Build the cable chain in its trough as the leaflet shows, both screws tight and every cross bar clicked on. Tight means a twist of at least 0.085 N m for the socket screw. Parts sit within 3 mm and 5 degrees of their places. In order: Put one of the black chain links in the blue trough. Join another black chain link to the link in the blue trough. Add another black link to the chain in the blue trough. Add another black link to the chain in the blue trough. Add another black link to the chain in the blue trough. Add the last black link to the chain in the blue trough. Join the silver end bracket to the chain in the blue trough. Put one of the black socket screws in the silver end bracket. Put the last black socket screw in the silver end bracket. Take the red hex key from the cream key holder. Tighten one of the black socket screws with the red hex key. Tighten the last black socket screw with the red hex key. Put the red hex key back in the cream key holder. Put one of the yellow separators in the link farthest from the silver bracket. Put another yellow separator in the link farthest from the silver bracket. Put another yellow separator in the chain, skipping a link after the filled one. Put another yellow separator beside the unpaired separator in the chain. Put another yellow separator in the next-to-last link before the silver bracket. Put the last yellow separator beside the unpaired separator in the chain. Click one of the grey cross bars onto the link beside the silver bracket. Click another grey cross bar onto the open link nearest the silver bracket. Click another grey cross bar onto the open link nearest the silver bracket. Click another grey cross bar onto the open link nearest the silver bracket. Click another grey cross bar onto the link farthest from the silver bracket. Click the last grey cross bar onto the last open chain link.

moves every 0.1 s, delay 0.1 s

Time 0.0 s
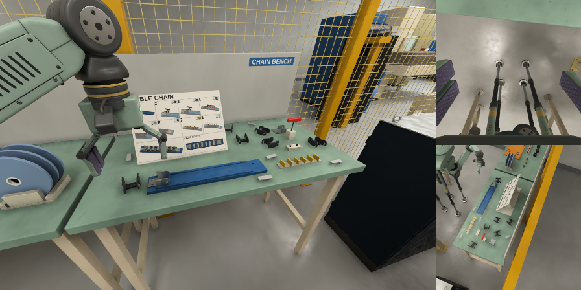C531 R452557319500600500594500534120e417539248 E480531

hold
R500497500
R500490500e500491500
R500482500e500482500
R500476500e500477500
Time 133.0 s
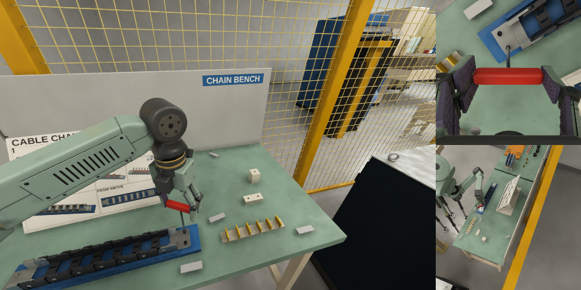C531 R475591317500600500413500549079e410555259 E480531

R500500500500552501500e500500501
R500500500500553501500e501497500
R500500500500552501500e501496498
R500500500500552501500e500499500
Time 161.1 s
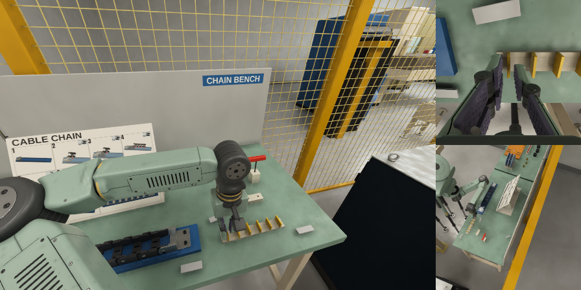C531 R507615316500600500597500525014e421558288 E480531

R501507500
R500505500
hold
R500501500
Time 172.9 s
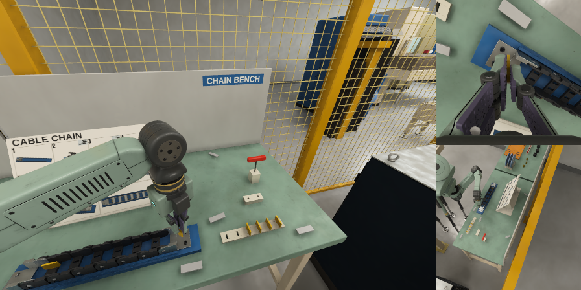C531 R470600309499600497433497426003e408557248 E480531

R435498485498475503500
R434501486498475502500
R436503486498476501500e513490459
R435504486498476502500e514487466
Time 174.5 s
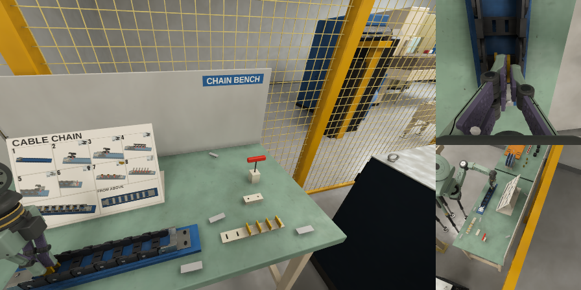C531 R395612291503599488525488404003e413559211 E480531

R500501501
R500502501
R500503501
hold
R500501501
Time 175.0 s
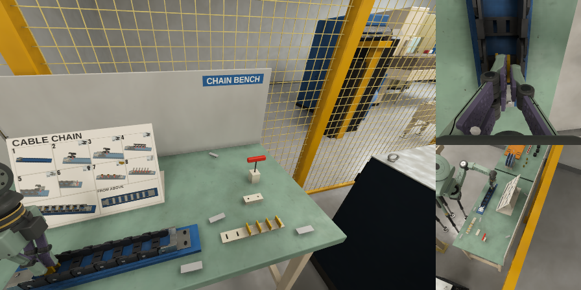C531 R395612292503599488525488404003e413559211 E480531

hold
R500501501501500500500
R500500500503500501500
R500500499505500502500
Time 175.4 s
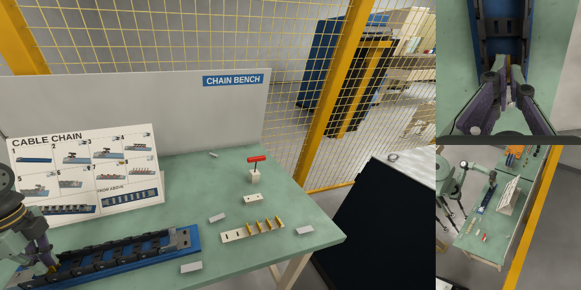C531 R395613292503599489525489404003e413560211 E480531

R500501498506500501500
hold
R500500499501500500500
hold
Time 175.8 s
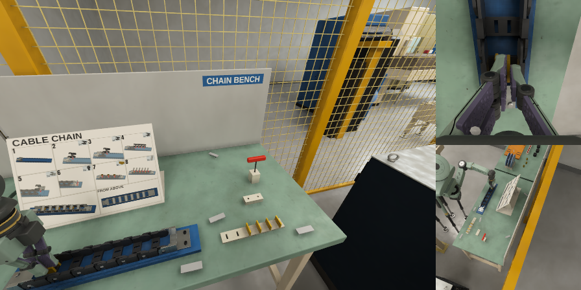C531 R395613291502600496525496403003e415561206 E480531

hold
R500500500500500500510
R500500500500500500503
hold
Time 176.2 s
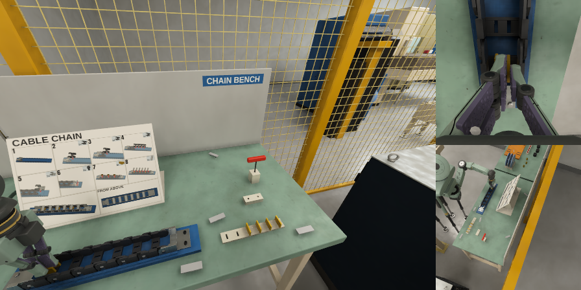C531 R395613291501600496525496403004e415561206 E480531

hold
hold
hold
R500492500
R503484501500501500500
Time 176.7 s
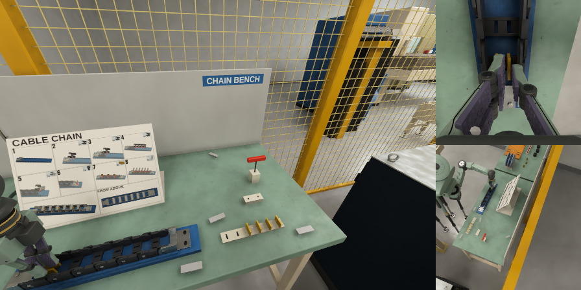C531 R395613291501600496525496403008e415561206 E480531

R517483504500506500500
R534488508500512500500e500497502
R549492512501517500500
R558496513501520500505
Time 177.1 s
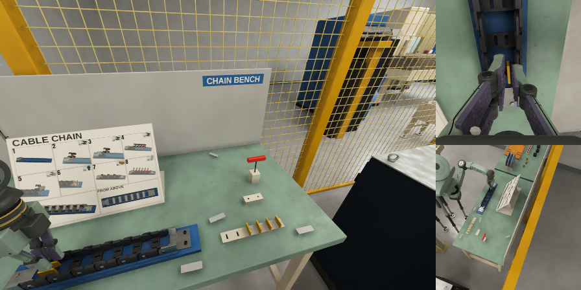C531 R403607293501600496516496401008e415559207 E480531

R564498514500522500500
R564499514500523499503
R564500515501523499500
R562500515501522499500
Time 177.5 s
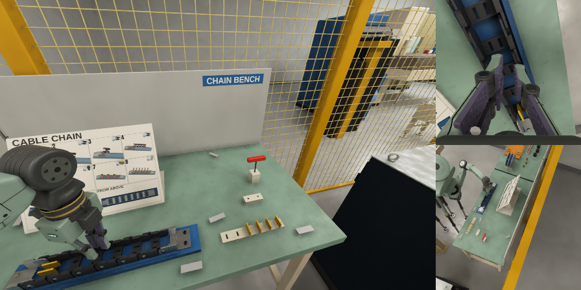C531 R429605299499600497484497401013e414556213 E480531

R563501515500522499500e491495541
R565502515500523498500
R563502514501522498500
R564503514501522499500
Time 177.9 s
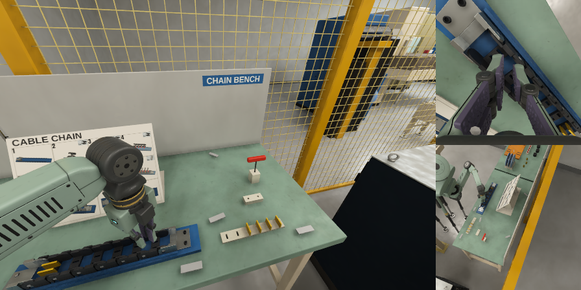C531 R456606305498600498452497412011e410553230 E480531

R564503515500522499503e501502572
R563504515500522498500e505509576
R562505515501522498500e515502573
R564505515501522498500e523508578
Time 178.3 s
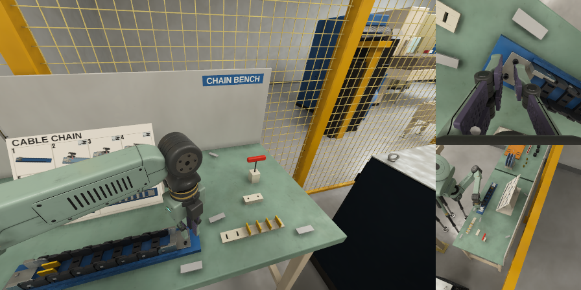C531 R483607311498600499426498433014e412551259 E480531

R563506515500522498500e530510576
R560508514500521499500e537503566
R552508512501518499500
R542508509501514499500
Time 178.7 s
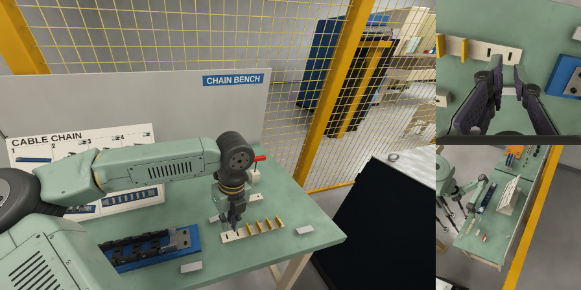C531 R511610318499600499408499460014e425553291 E480531

R526509507501509498500
R514510504501505499500
R505507502500502499500
hold
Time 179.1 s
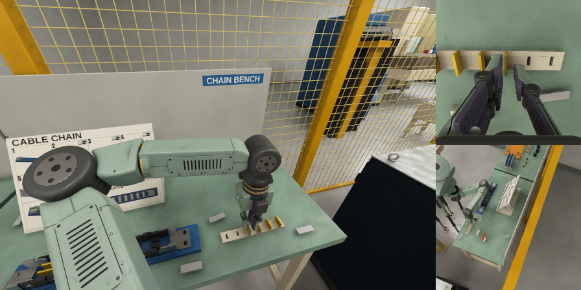C531 R523614320499600500403499475014e435553303 E480531

R500500500
hold
R500500500
R500502500500499500500
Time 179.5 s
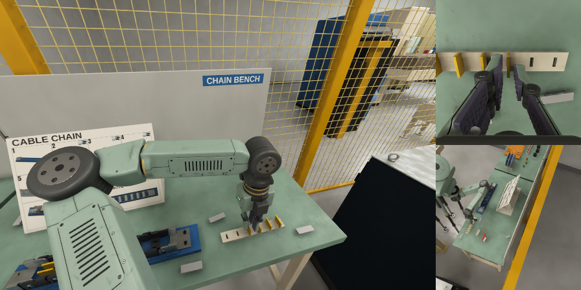C531 R524614321500600500403500476014e435553303 E480531

R500505500
R500506500
R500506500
R500505501
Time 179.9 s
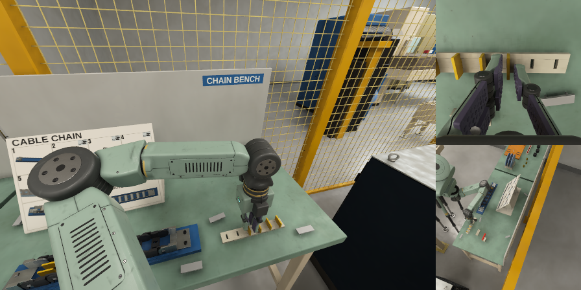C531 R524616321500600500403500475014e435554303 E480531

R500503501
hold
hold
R500500500500500500486
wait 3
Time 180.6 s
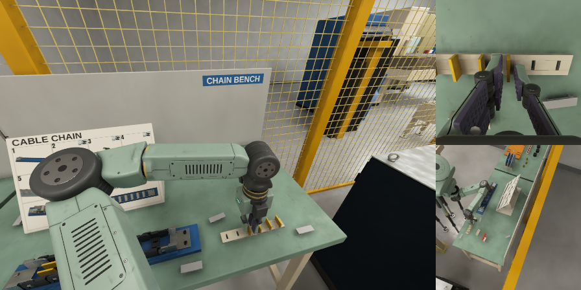C531 R524617321500600500403500475014e435554303 E480531

hold
hold
hold
hold
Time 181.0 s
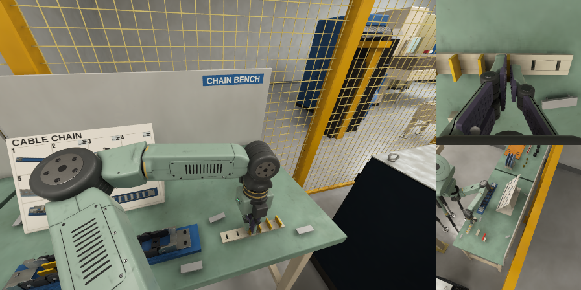C531 R524617321500600500403500475004e435554303 E480531

hold
hold
R500497500
R500484500
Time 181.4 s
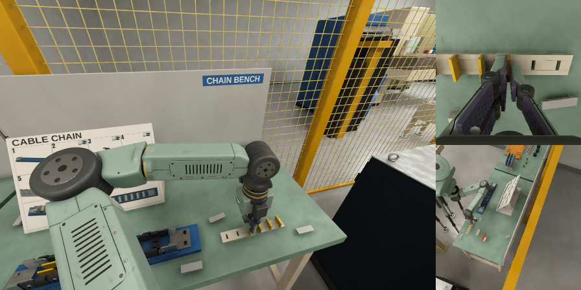C531 R524617321500600500403500475003e435554303 E480531

R497471499500501500500
R483472496500507501500e488499487
R466482493500515501500
R450489490499522502500
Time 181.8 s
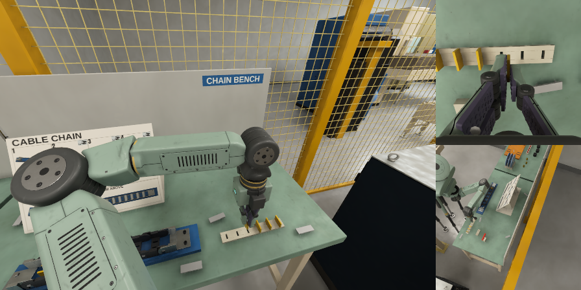C531 R519607320500600500402500482003e433552300 E480531

R440491488499526503500
R436491488500527503500e461509441
R434492488500527503500e466497428
R433492487500528503500e474492421
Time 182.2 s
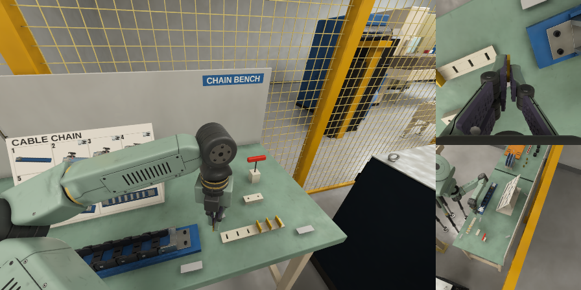C531 R494603315497600501402497519003e416560281 E480531

R434494487500529503500e481497421
R435496487501529503500e490498421
R435498486501528503500e496503424
R434500485501528503500e503502425
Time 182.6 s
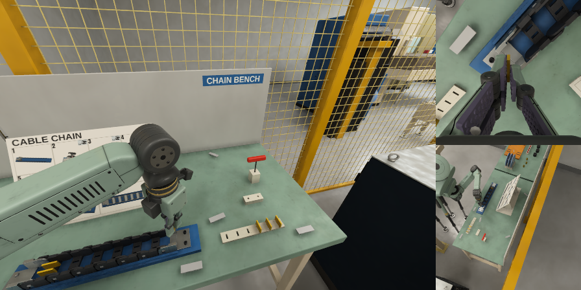C531 R465600309495600504419494558003e408559247 E480531

R436502486501528502500e508503432
R437503487502527502500e511506442
R437504488502527502500e511509452
R440505489502526502500e509513463
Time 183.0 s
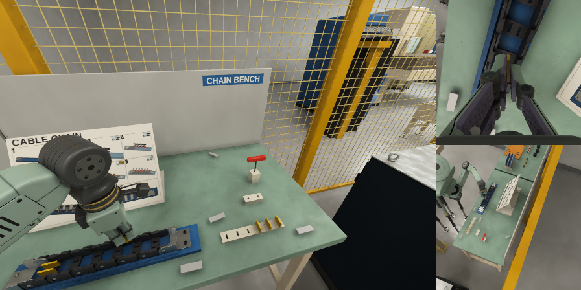C531 R438601303496600509448491585003e410561218 E480531

R448507491502523502500e505518476
R466515495501515502500
R484523498500507501500
R495521500
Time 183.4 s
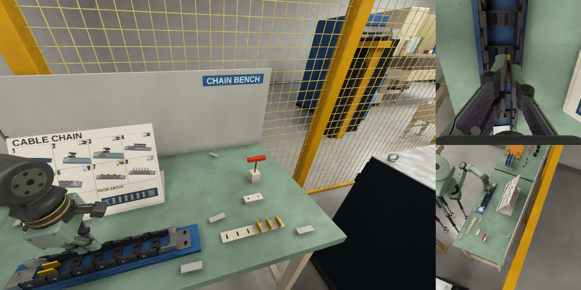C531 R420606300498599512474488596003e413569207 E480531

R498515500
R500507500
hold
R500500500
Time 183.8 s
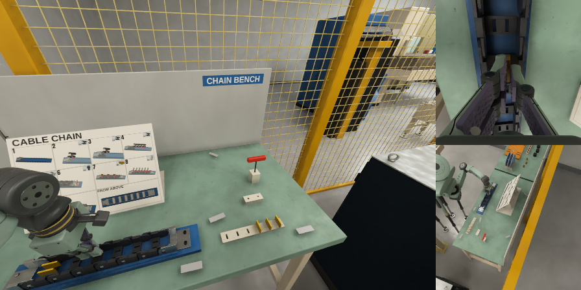C531 R419612300497599511475488596003e412573206 E480531

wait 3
R499501500
R499503499500499500500
hold
R500502500
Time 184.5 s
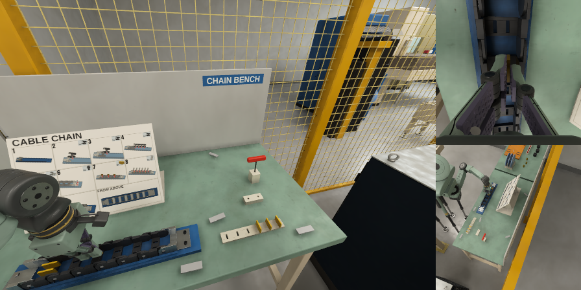C531 R419612300497599511474488596003e412573206 E480531

R500501500
R500501499
R500501499499500500500
R500501499497500499500
R500501501495500499500
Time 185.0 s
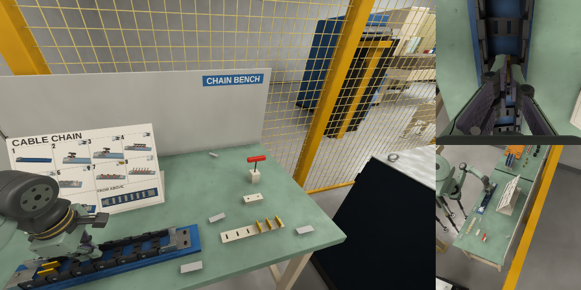C531 R419613300497599510474489596003e412573206 E480531

R500500503494500499500
R500500502496500499500
hold
hold
